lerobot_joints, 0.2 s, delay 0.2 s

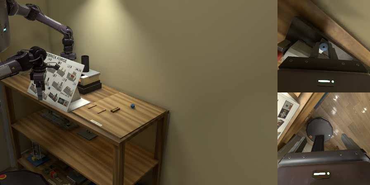R joints -22 8 -24 133 -6 -109 30, 288 -106 188, 0 0 -100, 0 -100 0, 110. L joints 55 69 -88 53 -58 8 147, 401 607 77, 0 0 -100, 95 -32 0, 26. Torso joints 928. Base. Camera 488 -1410 776, 21 89 -41, 98 -21 6
{"right_j1.pos": -22.2, "right_j2.pos": 8.2, "right_j3.pos": -24.0, "right_j4.pos": 132.9, "right_j5.pos": -5.5, "right_j6.pos": -109.4, "right_j7.pos": 30.4, "right_grip.pos": 100, "left_j1.pos": 55.4, "left_j2.pos": 68.9, "left_j3.pos": -87.8, "left_j4.pos": 53.1, "left_j5.pos": -58.1, "left_j6.pos": 7.7, "left_j7.pos": 147.3, "left_grip.pos": 23, "t1.pos": 928.4, "forward.pos": 0.0, "left.pos": 0.0, "turn_left.pos": 0.0}

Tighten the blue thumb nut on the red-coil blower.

{"right_j1.pos": -22.1, "right_j2.pos": 8.2, "right_j3.pos": -24.0, "right_j4.pos": 133.0, "right_j5.pos": -5.5, "right_j6.pos": -109.7, "right_j7.pos": 30.4, "right_grip.pos": 100, "left_j1.pos": 62.1, "left_j2.pos": 68.9, "left_j3.pos": -98.9, "left_j4.pos": 54.3, "left_j5.pos": -55.3, "left_j6.pos": 11.1, "left_j7.pos": 103.5, "left_grip.pos": 0, "t1.pos": 927.1, "forward.pos": 0.0, "left.pos": -0.1, "turn_left.pos": 0.0}
